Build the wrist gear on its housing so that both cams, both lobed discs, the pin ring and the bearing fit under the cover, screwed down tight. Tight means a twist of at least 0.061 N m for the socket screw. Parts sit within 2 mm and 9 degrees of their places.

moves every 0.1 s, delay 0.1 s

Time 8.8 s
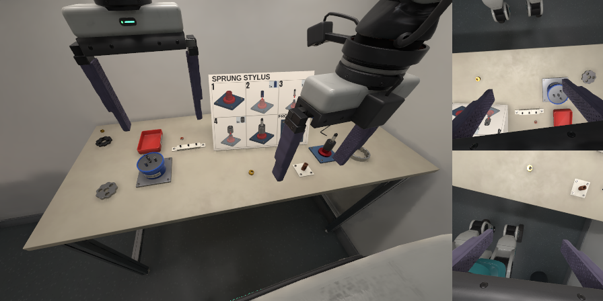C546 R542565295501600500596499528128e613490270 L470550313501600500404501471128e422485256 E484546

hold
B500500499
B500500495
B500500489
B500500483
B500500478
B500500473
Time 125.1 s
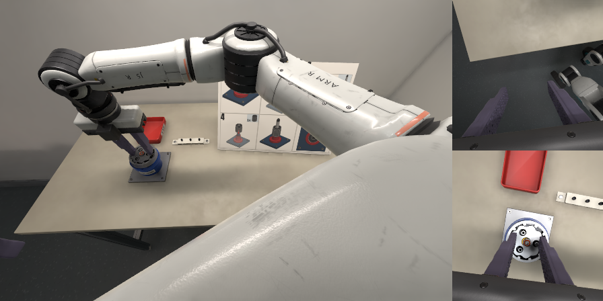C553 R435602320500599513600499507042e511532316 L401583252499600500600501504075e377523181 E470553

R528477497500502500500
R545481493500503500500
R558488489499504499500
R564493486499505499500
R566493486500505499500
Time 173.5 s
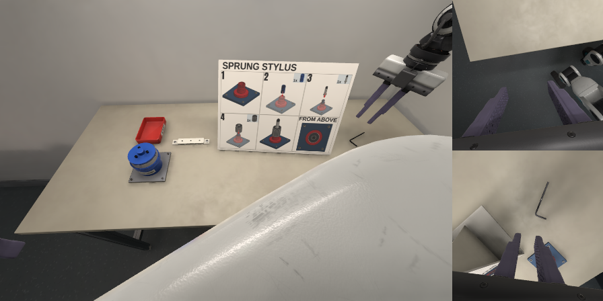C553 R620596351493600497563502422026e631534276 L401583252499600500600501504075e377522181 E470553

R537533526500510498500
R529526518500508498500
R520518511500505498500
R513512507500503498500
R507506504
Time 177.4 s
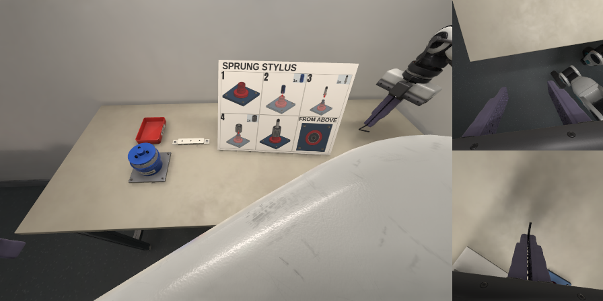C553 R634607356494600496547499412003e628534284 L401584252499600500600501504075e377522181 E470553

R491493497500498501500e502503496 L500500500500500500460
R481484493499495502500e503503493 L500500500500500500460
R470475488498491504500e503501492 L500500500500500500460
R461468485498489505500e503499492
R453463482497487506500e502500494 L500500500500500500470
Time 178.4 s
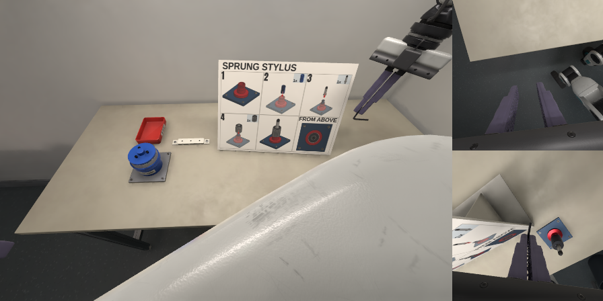C553 R599579342484598488573504432003e629534280 L401583252499600500600501504035e377522181 E470553

R436483484498484510500 L503499505501506498500
R434490486499484510500 L508499510502512497500
R432495489499484510500 L514499515504520495500
R430498491499484511500 L519499521506528493500
R430500490500484511500 L522498527509535493500
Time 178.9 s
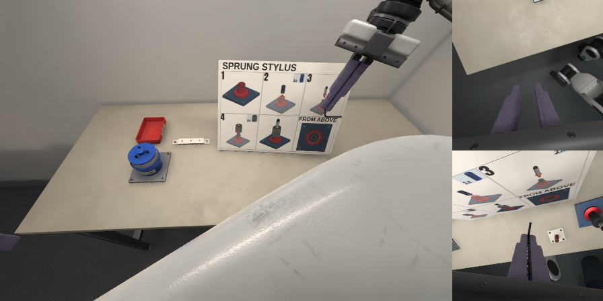C553 R565571334473594480589516457003e625534291 L404583256504600503599497485026e377522184 E470553

R430502487501485511500 L525496530511539493500
R430501486501485512500 L526496530513539493500
R430500487502485512500 L525496530514539494500
R431499488502485512500e472497530 L524495530516539495500e500502515
R432499489502486512500 L525494530518538496500
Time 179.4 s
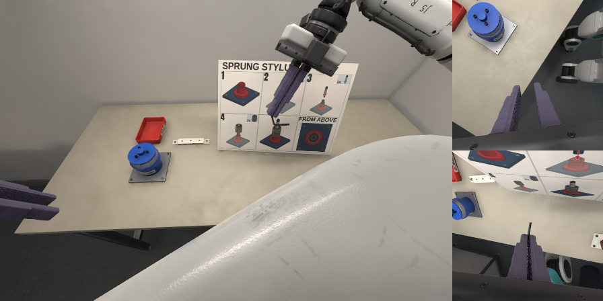C553 R527571327463589472593534485003e613534307 L417581272522597514564496423026e376524193 E470553

R433501492503487512500 L524496530520538497500
R432504494503487512500 L524497529521537498500
R430506495503487512500 L524497529522536499500
R429508495503488512500e452507524 L524497529523536499500
R429512497503489512500e450509520 L525496530525535500500
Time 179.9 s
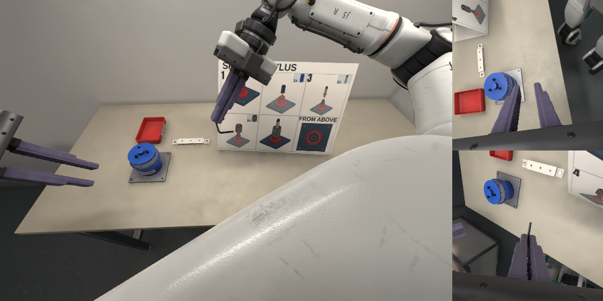C553 R491572322454582465584552511003e592535323 L431579288541588525498529404026e376528202 E470553

R430516501504489512500e448513516 L525495530526533501500
R435516502504490512500 L523495528526530502500
R441513501504491511500 L520494525525526502500
R455509500503494509500 L515495518519519502500
R469506500503496506500 L511497512514513501500
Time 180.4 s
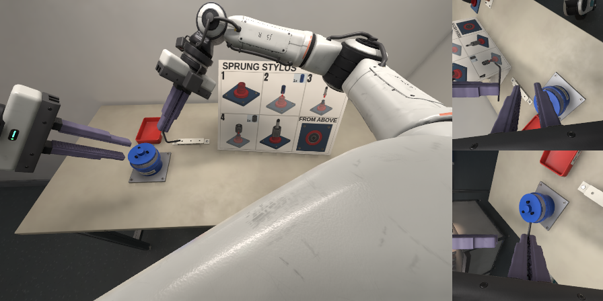C554 R455579322446574459568567531003e564542330 L443577304557575534448565444026e378535212 E470553

R481504502502498504500 L507498508509508501500
R488503501501499502500 L504499505505505501500
R494501501 Le499498500
R498500500500500501500 L500500500501500500500
hold
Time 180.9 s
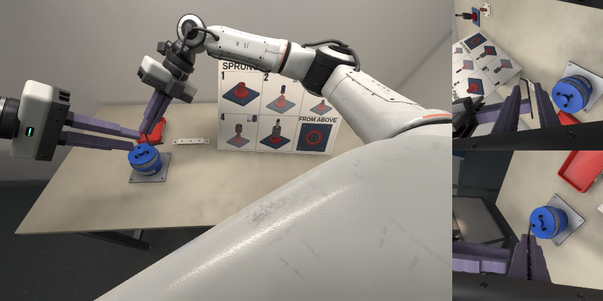C554 R445581322444571459562570536003e555544331 L447576308561570536440571463026e379538215 E470553

hold
L505506503
L510512506
L512514508
L511514509
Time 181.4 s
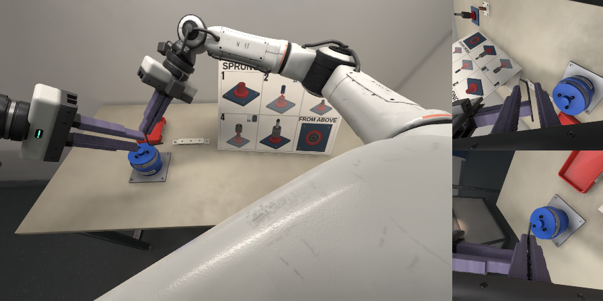C553 R445581322443571459561570536003e556545331 L449578310561570537440571464026e379539217 E470553

L509511508
L507507505
L504503503
R500500500
hold
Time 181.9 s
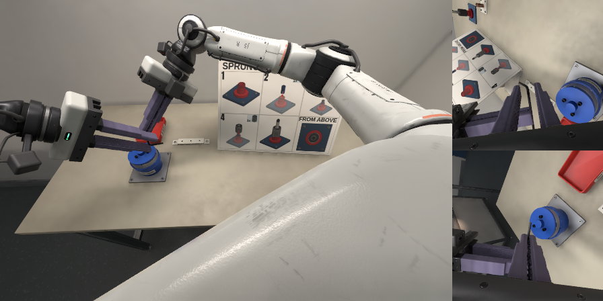C553 R445581322443571459561570536003e556545331 L453583313561570537440571463026e381541221 E470553

hold
L500500500500501500474
hold
L500500500500500500500
hold
hold
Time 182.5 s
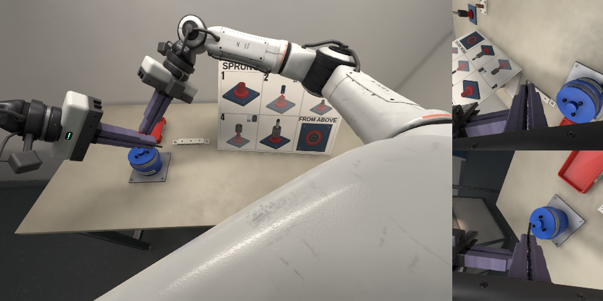C554 R445581322443571459561570536004e556545331 L453583313561570536440571464003e381541221 E470553

hold
hold
hold
R500500500500500500523
hold
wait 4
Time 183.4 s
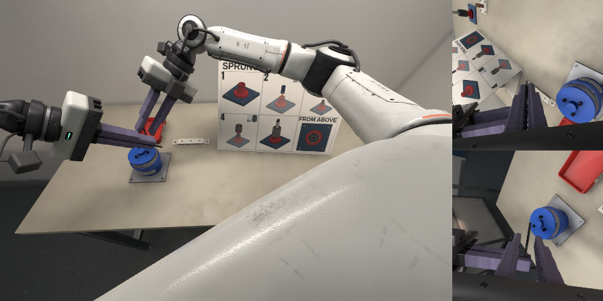C553 R445581322443571459561570536027e556545331 L453583313561570536440571464003e381541221 E470553

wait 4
R503497502
R507491505
R515484510500500499500
R526479515500501497500
R539483516501503494500 L500500500498497499500
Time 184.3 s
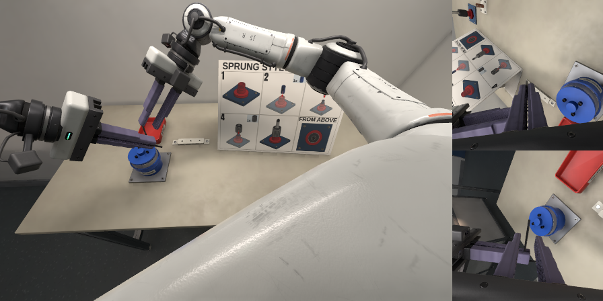C553 R450576325444572459562570536027e558543331 L453583313561570536440571464003e381541221 E470553

R552494512502505489500e535484497 L499500500493493498500e500492501
R560505508502507486500e541485494 L498500501487486496500
R562513505503509484500 L498500502480478494500
R559516505503509484500 L497502502475472493500
R552514507503508485500 L496501503473468492500
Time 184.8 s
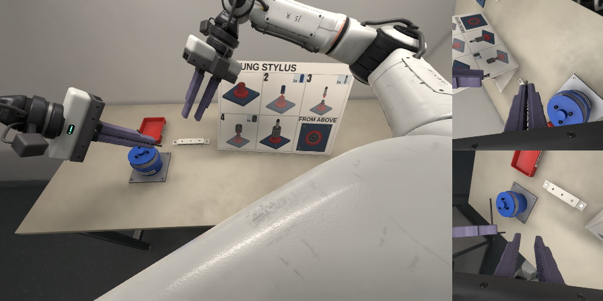C553 R480577331457585469580552529027e577536328 L452584314557574535459563433003e381537223 E470553

R541511506503507488500 L496502503472464492500
R529507504502505492500 L496502503471463492500e507479511
R519505503501503494500 L496502502472462493500
R512504502501502496500 L496501503474461494500
R508502501 L497501503475460494500
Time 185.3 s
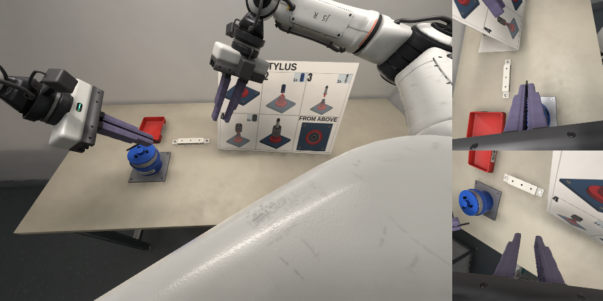C554 R497581333469592477591536522027e588534324 L450584315547584529526518405003e385526229 E470553

R504501501500500499500e502496499 L497501502476459494500
L496501502477459495500
R499500500 L495501503478459496500
L496502503479458497500
L497501503480457498500
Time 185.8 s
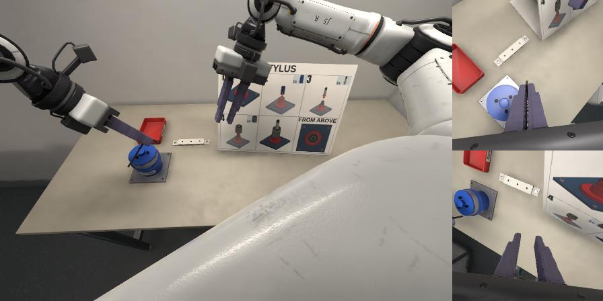C553 R499582334470593477591535521027e589534324 L449586316537590522581480445003e390518235 E470553

L497501502481456498500
L496500502482456498500e517481509
L496500502484456499500
L496500503485455500500
L496500503485455501500
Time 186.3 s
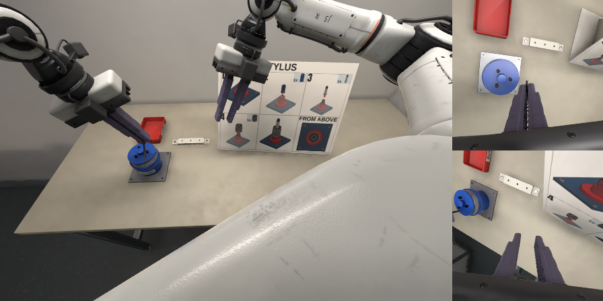C554 R499581334470593477591535522027e589534324 L447585318524596514588473540003e399507240 E470553

L497501503486455501500
L497501503488454502500
L497501503490454503500
L496501502491454503500
L496500502491454504500e525487510
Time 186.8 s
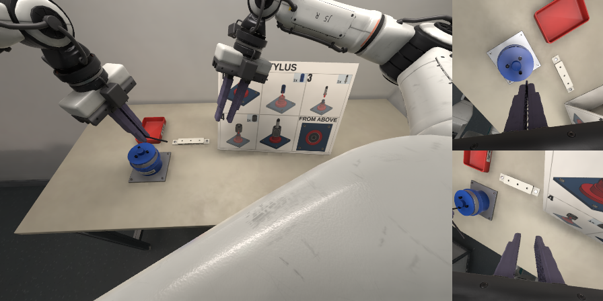C553 R499581334470593477591535522027e589534324 L445586320512599506524491597003e410500246 E470553

L497500502492455504500e522493510
L497501502494457505500e517499509
L497508502496465505500e513502509
L498515502498478503500e509504508
L500519500499489501500
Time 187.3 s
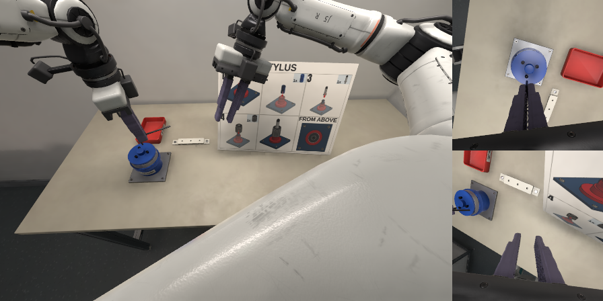C554 R499581334470593477591535522027e589534324 L443587321502600500454501589003e420498252 E470553

L500515500
L500508500
L500503500
hold
hold
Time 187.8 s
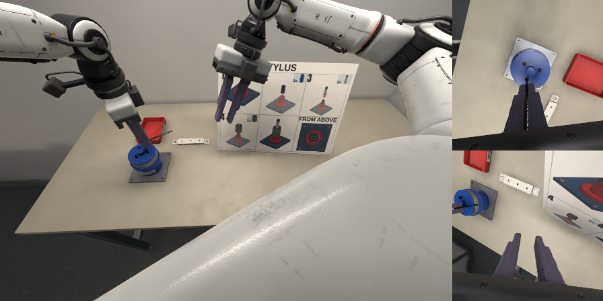C553 R499582334470593477591535522027e589534324 L443594321501600499446501584003e421500254 E470553

L500502499
L500503499
L500504499
L499503500
L499503501
L500502502
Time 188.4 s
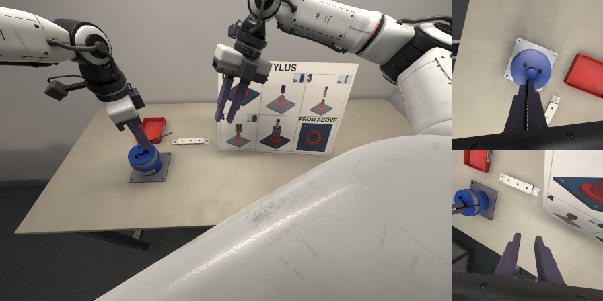C553 R499582334470593477591535522027e589534324 L442595321501600499446501584003e421500254 E470553

hold
L499501500
L499501499
L499501498
L500500498
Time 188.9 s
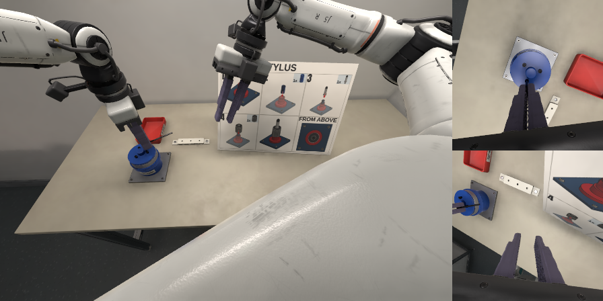C554 R499582334470593477591535522027e589534324 L442596321501600499446501584003e421501254 E470553

L501500499
hold
L501500500499502500500
L501500500500503500500
L500501499500508500500
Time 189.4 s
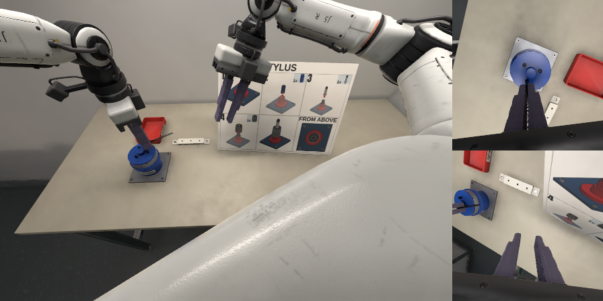C554 R499582334470593477591535522027e589534324 L442596321501600499447501585003e421501254 E470553

L500501497500527500500e486510498
L500502494500546500500
L499502493500554499500
L499502493499556500500
L499502494499556500500
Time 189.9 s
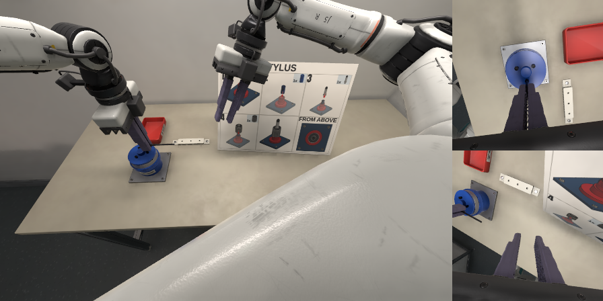C553 R499582334470593477591535522027e589534324 L443596319500600500505500600003e415504253 E470553

L498502495499556500500
L497501496499557500500
L496501498499557500500
L495501499499556500500
L494502499500556500500e493508498
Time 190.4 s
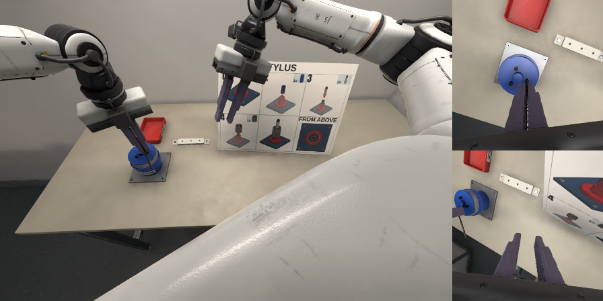C553 R499582334470593477591535522027e589534324 L442596317499600500590501543003e409510252 E470553

L494502500500556500500e494507498
L495501501500556500500e495509499
L495501503500556500500e497510501
L496501504500556500500e498509502
L497501505500556500500
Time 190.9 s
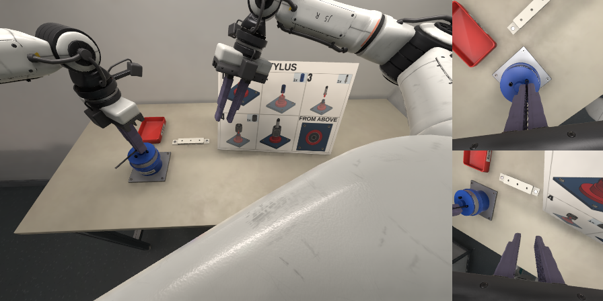C553 R499581334470593477591535522027e589534324 L439596317499600501581501441003e406514251 E470553

L498501505500556500500
L498501505500557500500
L499501505500557500500
L500500505501556500500
L501500505501556500500
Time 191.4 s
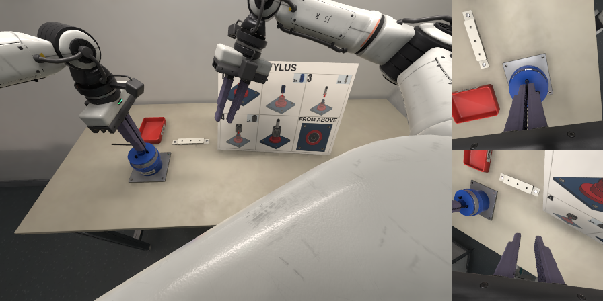C553 R499581334470593477591535522027e589534324 L438596319501600500487500401003e406520252 E470553

L503500505500556500500e504503504
L504501504500556501500e505502504
L504501503501556501500e503503503
L503501502501553500500
L501501501500533500500
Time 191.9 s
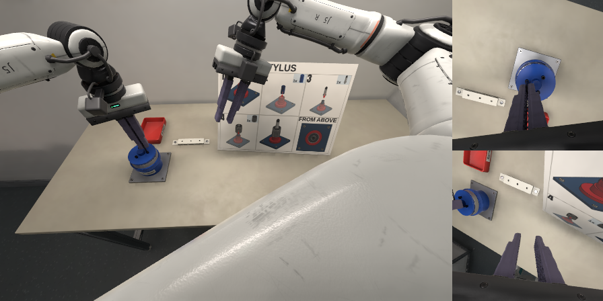C553 R499582334470593477591535522027e589534324 L439596322501600500407501464003e407523254 E470553

L500501501500511500500
hold
hold
L499498501501497500500
L498495500500491500500
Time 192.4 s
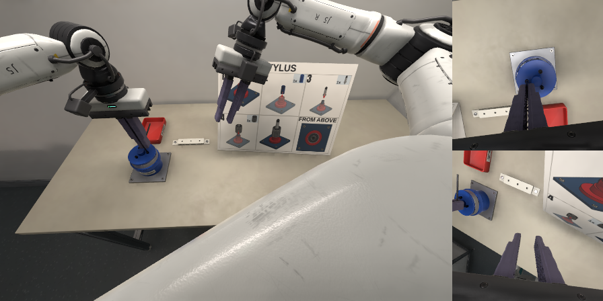C553 R499582334470593477591535522027e589534324 L440596322501600500400501493003e408524255 E470553

L497494500500473500500
L496496499500456501500
L497499498500449500500
L497499497500447500500
L498499496500446500500e498491496
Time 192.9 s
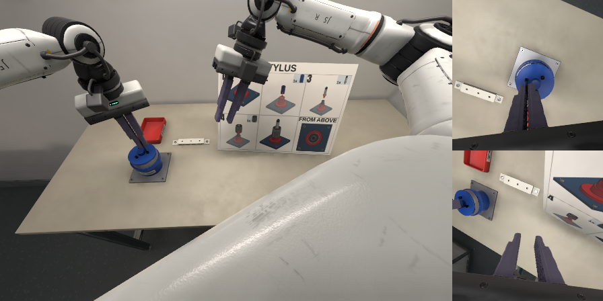C553 R499582334470593477591535522027e589534324 L438595321501600501421501439003e407522254 E470553

L499500496500447500500e499490496
L499500495500447500500
L499500494500447500500
L500499495500447500500
L501499495500446500500
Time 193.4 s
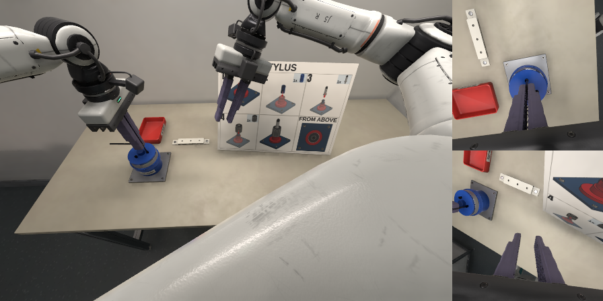C554 R499582334470593477591535522027e589534324 L438594319500600501501501400003e406517252 E470553

L503500496500446500500
L503500497500447500500e502490498
L504500497500447500500e504489499
L505500497500447500500e504490499
L505500499500447500500e505491500
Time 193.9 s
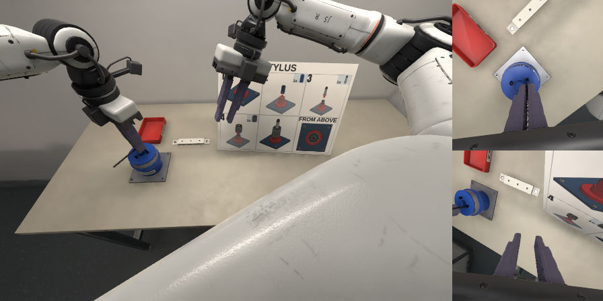C553 R499582334470593477591535522027e589534324 L439594317499600500590501457003e407513251 E470553

L504500501500447500500
L504500502500447500500
L504500502500447500500
L503499503500447500500
L503499503500446500500
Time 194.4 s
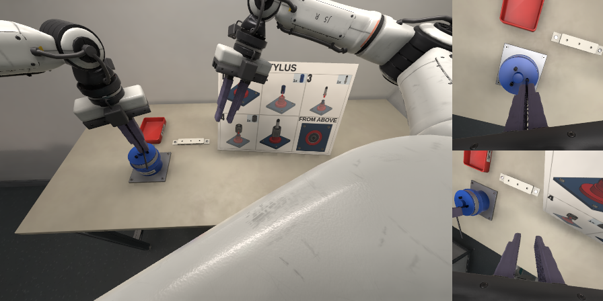C553 R499582334470593477591535522027e589534324 L442595317499600499584501554003e410509251 E470553

L502500503500446500500e512489503
L502500504500447500500
L501499505500447500500
L500499505500447500500
L499500504500447500500
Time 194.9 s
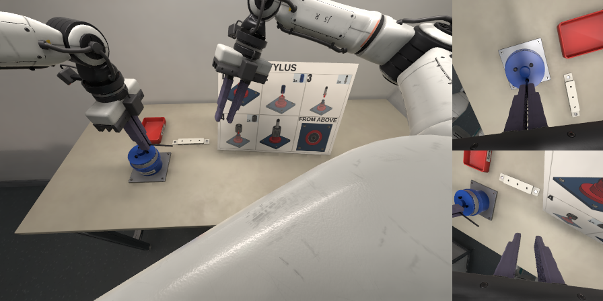C553 R499582334470593477591535522027e589534324 L443594319500600499508501600003e416504253 E470553

L498501504500451500500
L499500502500469500500
L500500501
hold
hold
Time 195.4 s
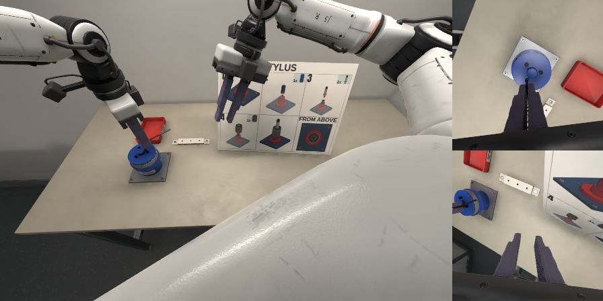C553 R499582334470593477591535522027e589534324 L442594321501600500435501576003e420501254 E470553

L500502500
L500504499
L499503499
L499501499
L500501499
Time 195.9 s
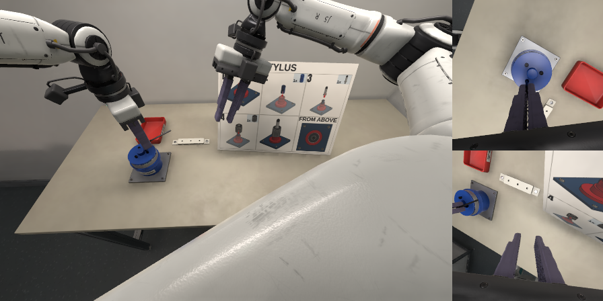C553 R499582334470593477591535522027e589534324 L442595321501600500436501577003e419502254 E470553

L501501499
L502501500499500500500
L501501502
hold
L499501502
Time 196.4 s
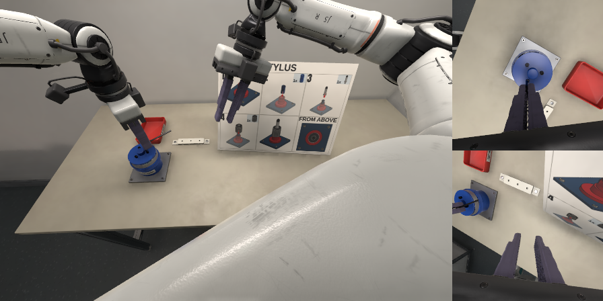C553 R499582334470593477591535522027e589534324 L442595321500600499436501576003e420502254 E470553

L498501501501501500500
L498501500501502500500
L499501500500503500500
L500501499500507501500
L501502498500525501500
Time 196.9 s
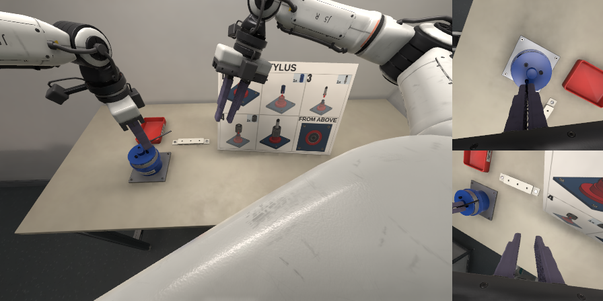C553 R499582334470593477591535522027e589534324 L442596321501600499438502578003e419503254 E470553

L502501496500544500500
L501501496500552499500
L500501496500553500500
L499501496500553500500
L497501496500553500500
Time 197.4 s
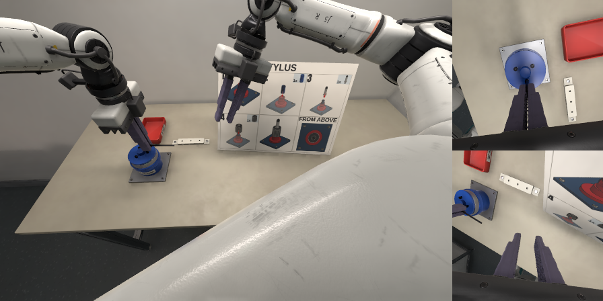C553 R499582334470593477591535522027e589534324 L443596319500600499510501600003e415506253 E470553

L496501496500553499500e490507497
L495502496500553500500
L495501497500553501500
L495501498500553501500
L495501500499553500500
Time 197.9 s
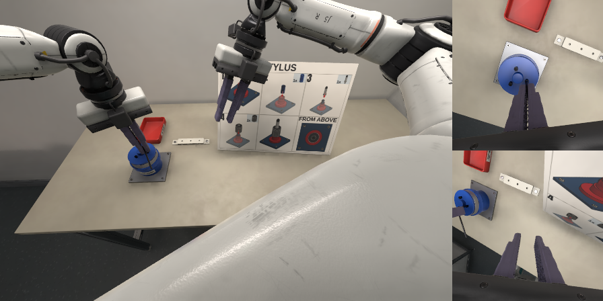C553 R499581334470593477591535522027e589534324 L442596317499600500590501544003e409510251 E470553

L495501501499553500500
L495501502500553500500
L495501503501553500500e496506499
L496501503500553500500e498505500
L497501504500553500500e499507502
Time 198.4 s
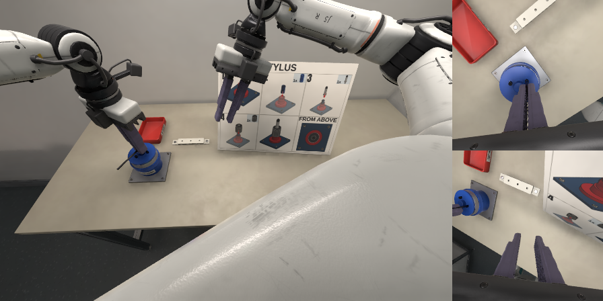C553 R499581334470593477591535522027e589534324 L439596317499600500585501447003e406515251 E470553

L497501504500553500500
L498501504501553500500
L499501504501553500500
L501501504500553500500
L502502504500553501500
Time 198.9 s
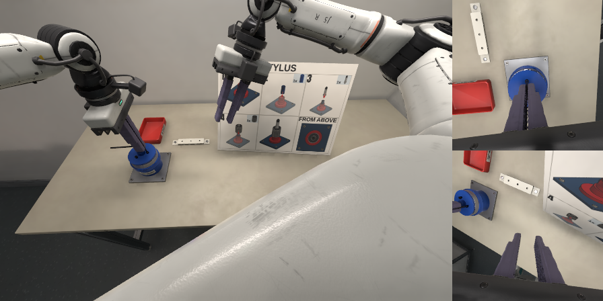C553 R499582334470593477591535522027e589534324 L438597319500600501500501400003e405519252 E470553

L503502503500554501500
L503502503500554500500
L504502502499553500500e504503503
L504502501499553500500e504502503
L504502500500550500500
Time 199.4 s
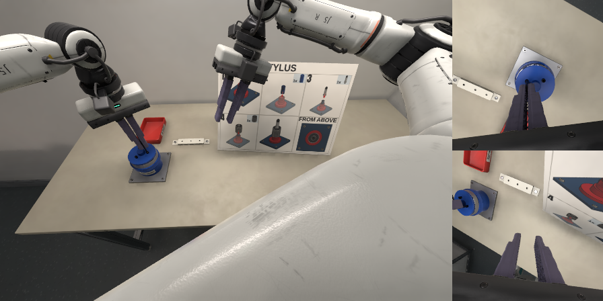C553 R499582334470593477591535522027e589534324 L439596321501600501415501448003e407522254 E470553

L503502499500531500500
L501502499
L500502499499502500500
hold
hold
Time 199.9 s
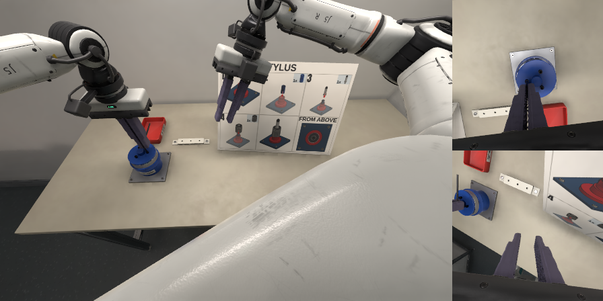C553 R499582334470593477591535522027e589534324 L440596322501600500400501493003e407523254 E470553

L500498499500496500500
L499495499500490500500
L498494499499473500500
L496495498499456500500
L496498498500449500500
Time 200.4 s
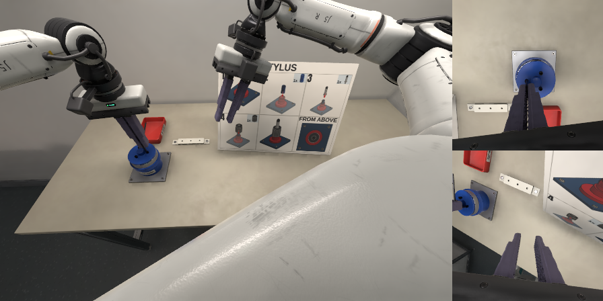C553 R499582334470593477591535522027e589534324 L439595322501600500404501473003e407522254 E470553

L496500498500447500500
L497500496500447500500e498492496
L498499495500447500500e498490496
L499499495500447500500
L501500495500447500500
